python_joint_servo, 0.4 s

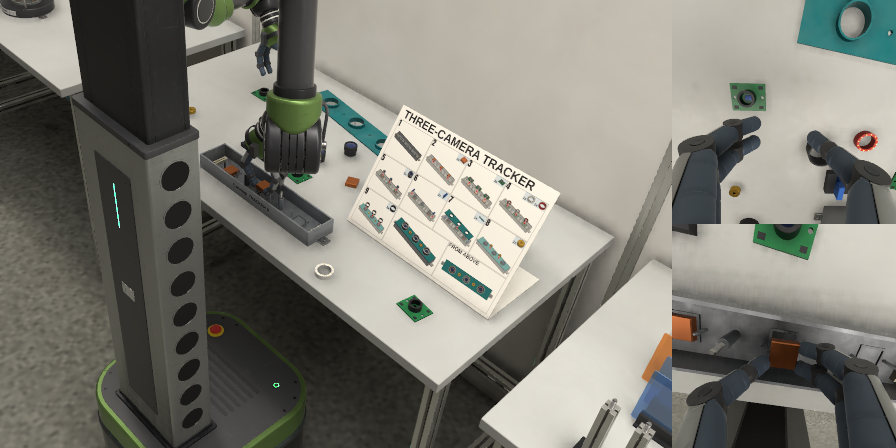R joints -47 -23 98 39 -58 105, 204 -2 46, 0 -1 -100, 28 -96 1, 26, tips 0 -23 144, 12 23 146, -12 17 146. L joints 20 14 69 37 -100 67, 513 311 104, 0 0 -100, -7 -100 0, 50, tips 0 34 146, 12 -33 147, -12 -33 147. Torso joints 816. Base. Camera -754 -1090 1123, 58 51 -63, 70 -71 8
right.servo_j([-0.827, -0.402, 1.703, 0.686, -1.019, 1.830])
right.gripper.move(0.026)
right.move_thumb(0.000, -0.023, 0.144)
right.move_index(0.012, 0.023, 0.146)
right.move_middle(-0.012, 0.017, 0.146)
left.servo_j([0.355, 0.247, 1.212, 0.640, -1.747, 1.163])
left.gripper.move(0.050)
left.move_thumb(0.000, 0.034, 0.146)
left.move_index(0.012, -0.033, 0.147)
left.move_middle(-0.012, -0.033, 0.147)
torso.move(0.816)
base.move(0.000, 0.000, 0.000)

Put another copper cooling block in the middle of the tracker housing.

right.servo_j([-0.833, -0.401, 1.697, 0.683, -0.996, 1.856])
right.gripper.move(0.011)
right.move_thumb(0.000, -0.011, 0.140)
right.move_index(0.012, 0.013, 0.143)
right.move_middle(-0.012, 0.006, 0.142)
left.gripper.move(0.051)
left.move_thumb(0.000, 0.035, 0.146)
left.move_index(0.012, -0.034, 0.147)
left.move_middle(-0.012, -0.034, 0.147)
